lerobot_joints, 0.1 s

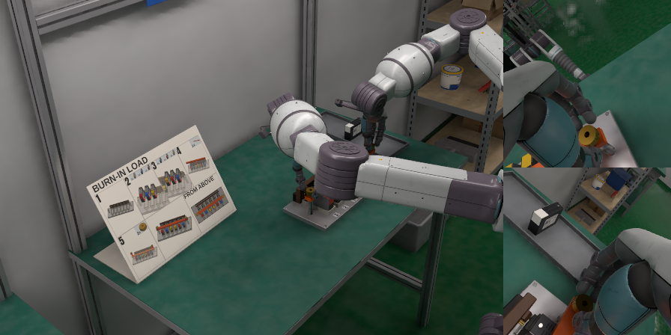R joints 141 57 -118 121 83 -111 161, 592 -353 112, 0 0 -100, -17 -98 0, 23, tips 22 34 153, 34 79 154, 9 78 154. L joints 125 10 -102 70 122 -111 -139, 712 -33 111, 0 0 -100, 94 -34 0, 34, tips 21 -31 153, 33 -84 154, 8 -86 155. Torso joints 402. Base. Camera 289 1453 1176, 32 -78 -54, -93 -36 -3
{"right_j1.pos": 141.3, "right_j2.pos": 56.6, "right_j3.pos": -118.2, "right_j4.pos": 121.4, "right_j5.pos": 83.0, "right_j6.pos": -110.5, "right_j7.pos": 160.7, "right_grip.pos": 20, "right_thumb_x.pos": 22.0, "right_thumb_y.pos": 34.3, "right_thumb_z.pos": 153.0, "right_index_x.pos": 34.5, "right_index_y.pos": 78.7, "right_index_z.pos": 153.6, "right_middle_x.pos": 8.9, "right_middle_y.pos": 77.6, "right_middle_z.pos": 154.1, "left_j1.pos": 125.3, "left_j2.pos": 10.4, "left_j3.pos": -101.6, "left_j4.pos": 70.1, "left_j5.pos": 122.4, "left_j6.pos": -110.6, "left_j7.pos": -138.7, "left_grip.pos": 28, "left_thumb_x.pos": 21.2, "left_thumb_y.pos": -31.1, "left_thumb_z.pos": 152.9, "left_index_x.pos": 33.4, "left_index_y.pos": -84.3, "left_index_z.pos": 154.3, "left_middle_x.pos": 8.1, "left_middle_y.pos": -86.2, "left_middle_z.pos": 154.5, "t1.pos": 401.5, "forward.pos": 0.0, "left.pos": 0.0, "turn_left.pos": 0.0}

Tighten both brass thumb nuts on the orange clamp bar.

{"right_j1.pos": 141.3, "right_j2.pos": 56.6, "right_j3.pos": -118.2, "right_j4.pos": 121.4, "right_j5.pos": 82.9, "right_j6.pos": -110.6, "right_j7.pos": 160.5, "right_grip.pos": 32, "right_thumb_x.pos": 22.0, "right_thumb_y.pos": 27.3, "right_thumb_z.pos": 153.0, "right_index_x.pos": 34.5, "right_index_y.pos": 86.7, "right_index_z.pos": 154.6, "right_middle_x.pos": 8.9, "right_middle_y.pos": 85.8, "right_middle_z.pos": 154.1, "left_j1.pos": 125.4, "left_j2.pos": 10.4, "left_j3.pos": -101.6, "left_j4.pos": 70.1, "left_j5.pos": 122.4, "left_j6.pos": -110.6, "left_j7.pos": -138.6, "left_grip.pos": 33, "left_thumb_x.pos": 21.3, "left_thumb_y.pos": -29.1, "left_thumb_z.pos": 152.9, "left_index_x.pos": 33.4, "left_index_y.pos": -88.3, "left_index_z.pos": 154.3, "left_middle_x.pos": 9.1, "left_middle_y.pos": -87.6, "left_middle_z.pos": 154.5, "t1.pos": 401.5, "forward.pos": 0.1, "left.pos": 0.0, "turn_left.pos": 0.0}
